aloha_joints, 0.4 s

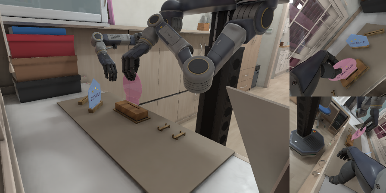R joints 85 73 -87 80 110 -96 -99, 364 -394 102, 1 0 -100, -10 100 0, 74, tips 15 2 124, 21 91 125, 4 91 125, -12 91 122, -27 90 109. L joints -7 56 -63 103 15 -115 67, 411 -68 170, 3 7 -100, -100 8 -3, 0, tips 16 -41 125, 21 -55 125, 4 -53 125, -12 -51 121, -27 -53 108. Torso joints 523. Base. Camera 770 542 328, -54 -78 -32, -82 57 2
[-0.124, 0.979, -1.107, 1.806, 0.255, -2.009, 1.169, 0.00, 0.016, -0.041, 0.125, 0.021, -0.055, 0.125, 0.004, -0.053, 0.125, -0.012, -0.051, 0.121, -0.027, -0.053, 0.108, 1.479, 1.280, -1.526, 1.404, 1.912, -1.668, -1.724, 0.77, 0.015, 0.002, 0.124, 0.021, 0.091, 0.125, 0.004, 0.091, 0.125, -0.012, 0.091, 0.122, -0.027, 0.090, 0.109, 0.523, 0.000, 0.000, 0.000]

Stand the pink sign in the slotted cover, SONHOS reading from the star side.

[-0.107, 0.987, -1.163, 1.805, 0.271, -1.993, 1.207, 0.00, 0.015, -0.059, 0.117, 0.021, -0.043, 0.120, 0.004, -0.045, 0.121, -0.012, -0.050, 0.121, -0.028, -0.054, 0.108, 1.479, 1.279, -1.526, 1.404, 1.911, -1.667, -1.725, 0.78, 0.015, 0.002, 0.124, 0.021, 0.091, 0.125, 0.004, 0.091, 0.125, -0.012, 0.092, 0.122, -0.028, 0.093, 0.108, 0.524, 0.000, 0.000, 0.000]
